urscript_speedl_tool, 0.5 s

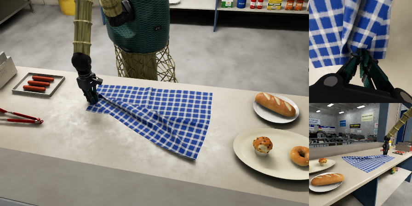R -377 919 1096, 0 100 0, -58 0 -82, 9. Camera 940, -4 66 75, 100 6 0

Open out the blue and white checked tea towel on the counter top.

speedl(in_tool([-0.001, -0.010, -0.016, 0.00, 0.00, 0.00]), a=5)
rq_move(234)
